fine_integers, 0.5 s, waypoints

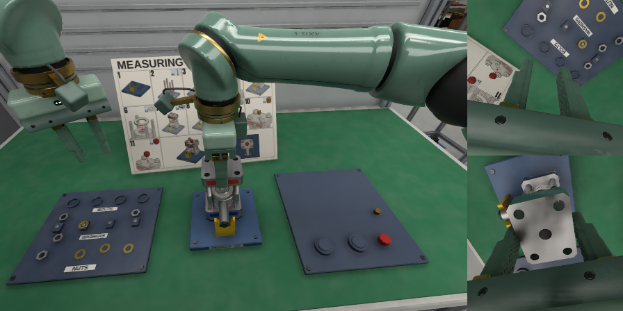R 478 24 138, 0 0 -100, 100 8 0, 60. L 481 255 182, 0 0 -100, -57 82 -1, 30. Base. Camera 184 0 434, 75 0 -67, 0 -100 0
47837,2355,13786,21255,23109,14,5993,48059,25481,18221,-9452,29927,-71,2991,0,0,0

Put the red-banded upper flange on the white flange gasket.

47656,2428,13614,21249,23110,19,4973,47996,25466,18261,-9450,29920,-72,2991,-8,-1,0
